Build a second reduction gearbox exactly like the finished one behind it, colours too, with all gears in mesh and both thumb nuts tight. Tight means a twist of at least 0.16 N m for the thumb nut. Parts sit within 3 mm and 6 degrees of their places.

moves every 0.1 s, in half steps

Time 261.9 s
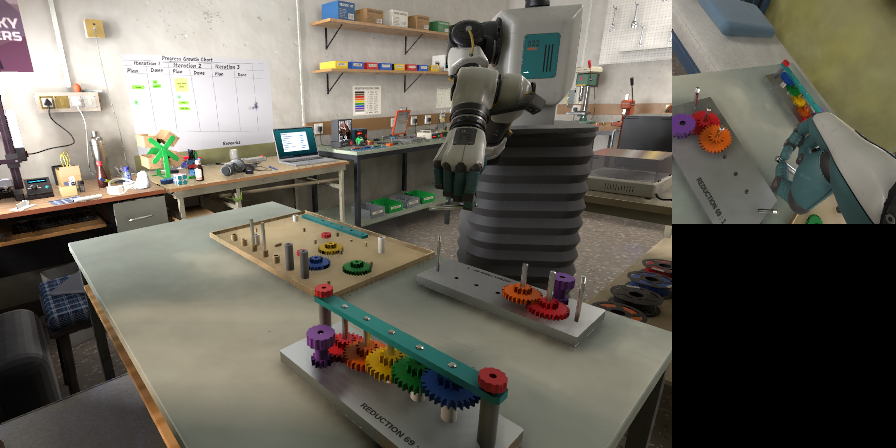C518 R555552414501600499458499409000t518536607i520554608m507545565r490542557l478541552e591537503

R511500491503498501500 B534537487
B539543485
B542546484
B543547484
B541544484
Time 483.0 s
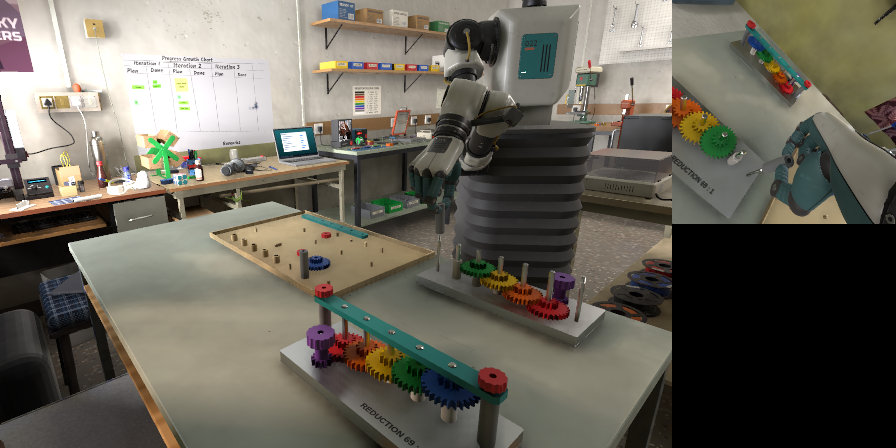C518 R546558429498600501437499423005t518532607i518559609m506545564r490543557l478541552e585545516

R504500500502500506500
R504500500500500504500
hold
hold
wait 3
R501498502
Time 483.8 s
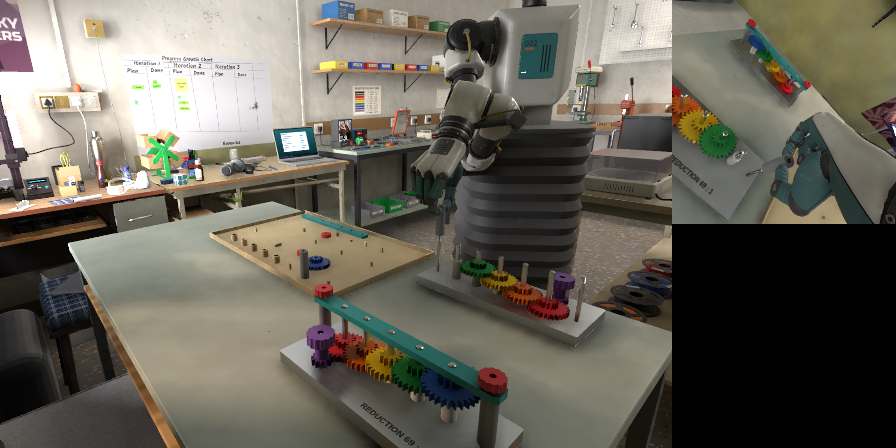C518 R546558429496600501437498423005t518532607i518559609m506545564r490543557l478541552e587545516

R501500502i501493496
hold
R503502501
R503502501t499502499i501494497
R503502503t499501499i501495497m500499501r500499501l500500501
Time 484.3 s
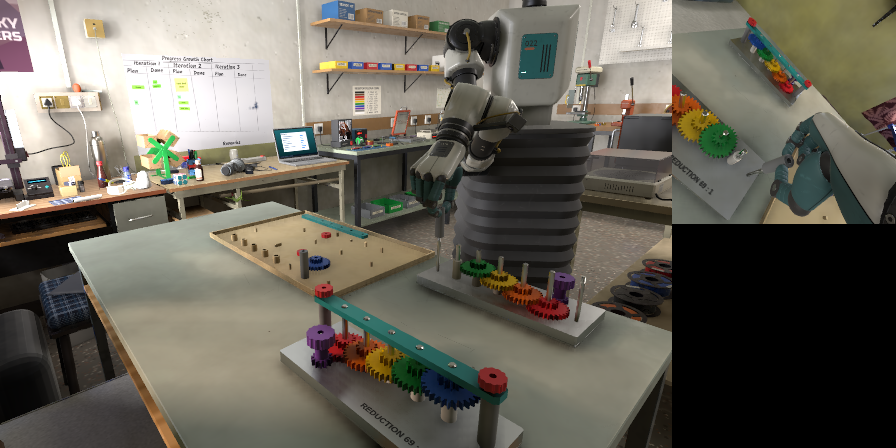C518 R546559429496600501437498423005t518532607i518559609m506545564r490543557l478541552e587545516

R502502504m500499503r500499502
R501506502r500499503l501499502
R501508502t500501499m500500503
R503508501
R503508501
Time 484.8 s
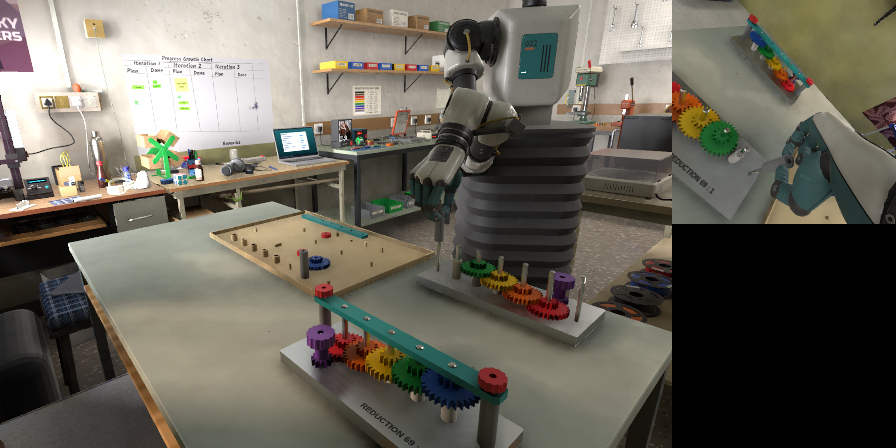C518 R546562429496600501437498423005t517532607i518559608m506544567r490542560l479540554e587546517

R503508501
R503508501
R503508501
R501508502
R501508502
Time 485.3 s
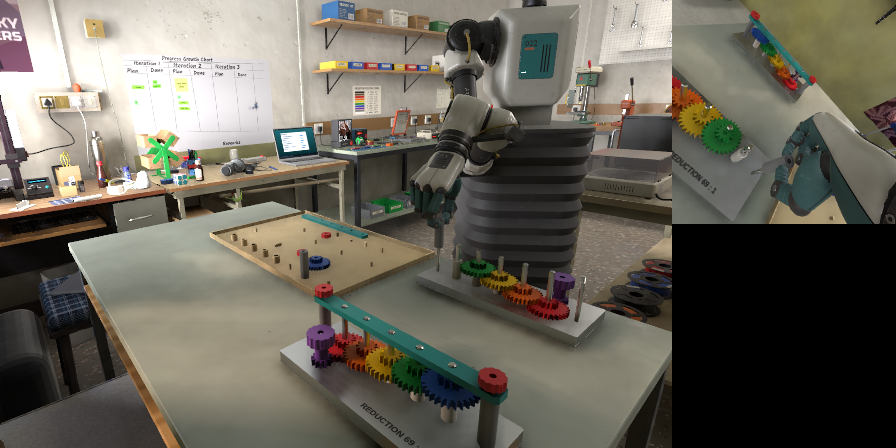C518 R546565429496600501437498423005t517532607i518559608m506544567r490542560l479540554e587546518

R501510502
R503510503
R503510503
R503510501
R501508502
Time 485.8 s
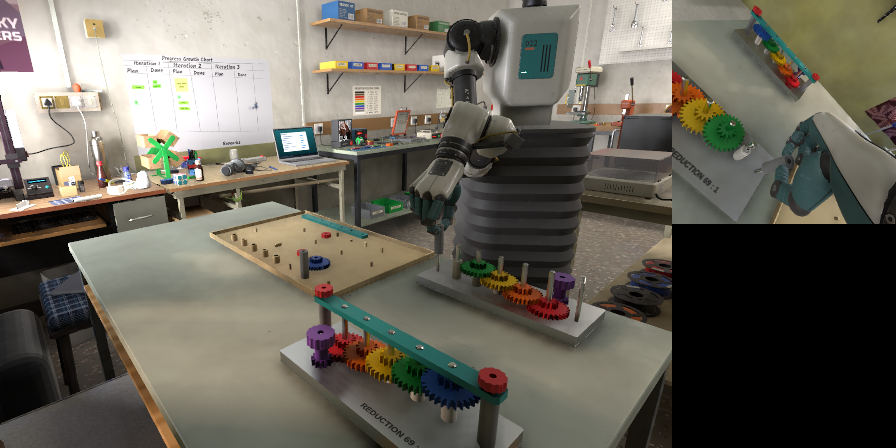C518 R546568429496600501437498423005t517532607i518559608m506544567r490542560l479540554e587547519

R501508502i501496498
R503508501
R503508501t500502499i501495498
R501506502m500500499
R502508504r500500499
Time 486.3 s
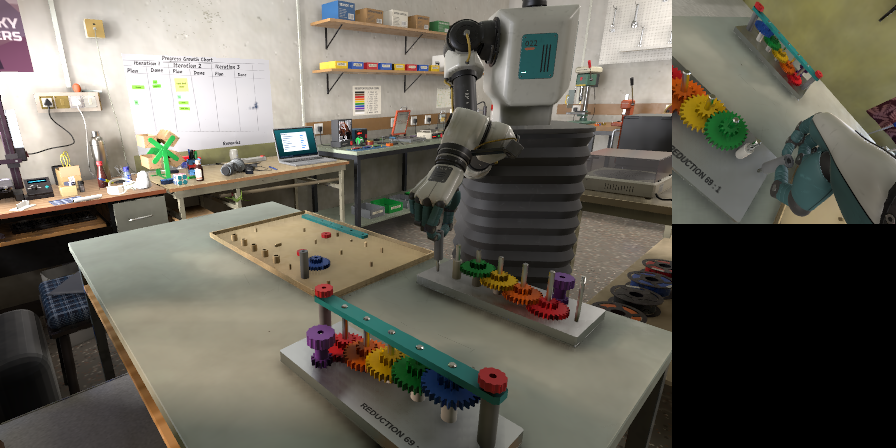C518 R546571429496600501437498423005t518532607i519559608m506544567r490542560l479540554e587547520

R502510504
R503510503t499503498m500500499l500501499
R501490502i501494497m500500498r499500499
R501486502r499501498l500501499
Rl500501499
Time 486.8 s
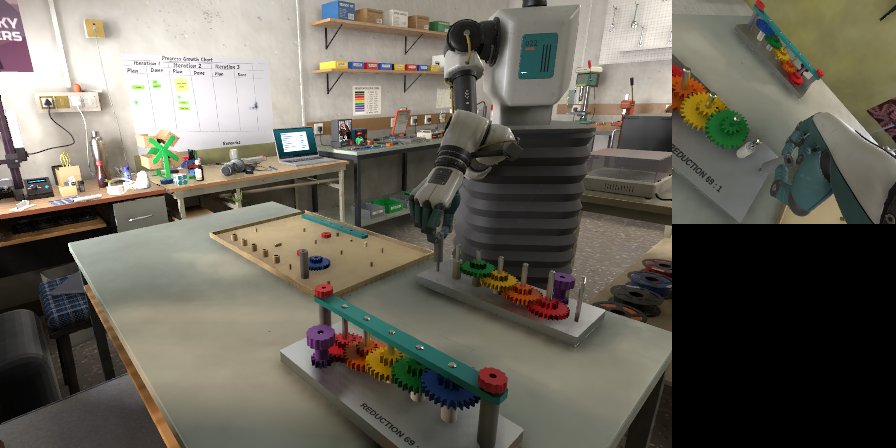C518 R546571429496600501437498423004t518532607i519559608m506544565r490542558l479541553e587547520

Rm500501499
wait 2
R503496501
hold
R504498500
hold
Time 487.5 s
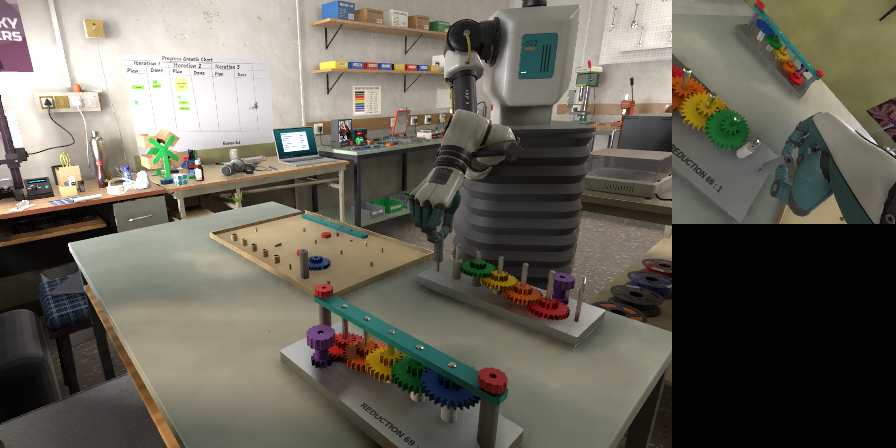C518 R546572429496600501437498423005t517532607i519559608m506545564r490543557l478542552e587547520

R503500501
R503502501
R503504501
R503502503
R503504503
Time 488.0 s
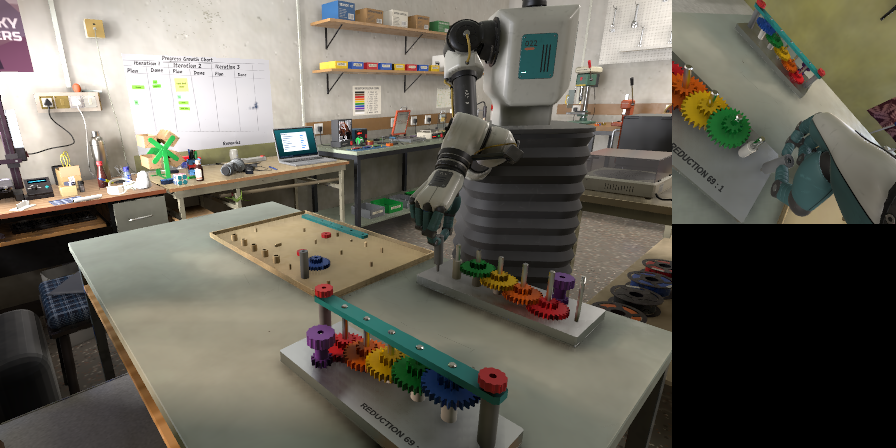C518 R546573429496600501437498423005t517532607i519559608m506545564r490543557l478542552e587548521

R503506501
R503510501
R502508499
R502506499
R502502499
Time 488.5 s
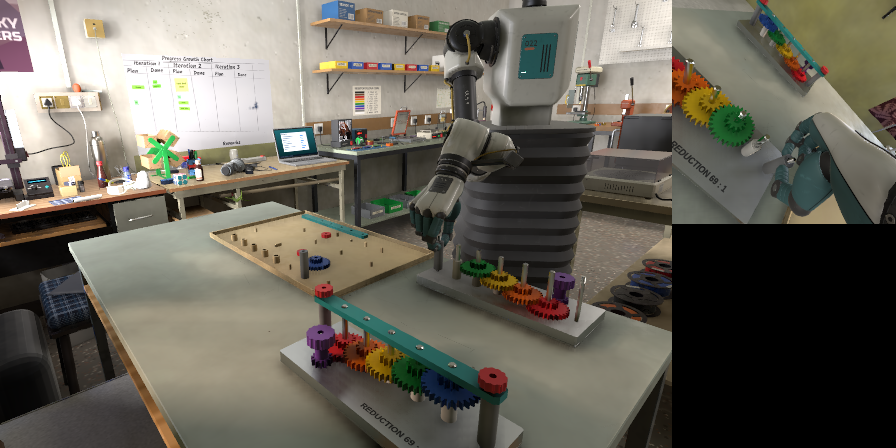C518 R546576429496600501437498423005t517532607i519559608m506545564r490543557l478542552e587548521

R503502501
R503504501
R503504501
R501502502
Rt501503498
